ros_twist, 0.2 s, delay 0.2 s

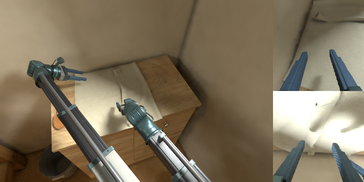R 457 510 932, 52 54 -66, -71 71 3, 61. L 506 813 944, 66 -45 -61, -56 -83 0, 48. Camera 68 258 1624, 56 26 -79, 44 -90 1

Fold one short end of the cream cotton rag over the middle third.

right_twist: {linear: {x: 0.149, y: 0.025, z: -0.001}, angular: {x: -0.02, y: -0.02, z: 0.00}}
right_gripper: {position: 0.037}
left_twist: {linear: {x: 0.064, y: -0.214, z: -0.005}, angular: {x: -0.01, y: 0.06, z: -0.10}}
left_gripper: {position: 0.048}
